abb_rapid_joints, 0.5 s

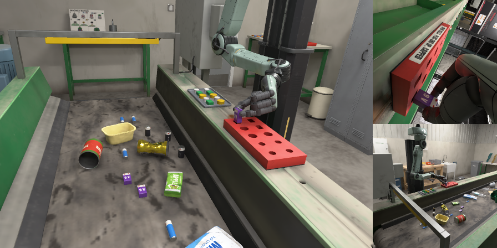R joints -104 -24 112 -74 -66 6, 241 321 271, 94 -1 -33, 1 100 -2, 12, tips 21 33 149, 21 74 150, 8 54 76, -13 52 67. Torso joints 791. Base. Camera 681 1051 590, -30 -86 -41, -95 30 5
MoveAbsJ [-104.0,-24.0,111.8,-73.6,-66.4,6.3], vmax, fine, tool0;
g_MoveTo 11.6;
Set_thumb [21.4,33.3,149.0];
Set_index [20.9,73.6,150.3];
Set_middle [8.4,54.5,75.7];
Set_ring [-13.3,52.0,66.7];
Set_torso [791.3];
Set_base [0.0,0.0,0.0];

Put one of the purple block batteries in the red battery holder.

MoveAbsJ [-103.2,-24.6,112.7,-71.6,-64.6,0.8], vmax, fine, tool0;
g_MoveTo 0.6;
Set_thumb [22.6,43.7,146.7];
Set_index [22.1,64.6,147.9];
Set_middle [8.3,54.1,75.7];
Set_ring [-13.3,52.1,66.6];
Set_base [0.3,0.0,0.0];
